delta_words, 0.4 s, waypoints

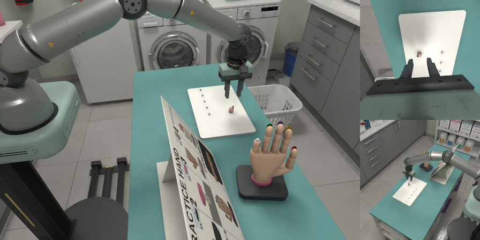R 177 521 774, 0 100 0, -99 0 -16, 36. Base. Camera 623, -3 64 77, 100 5 0

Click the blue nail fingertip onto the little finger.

R right 2 down 62 away 7 cw 2
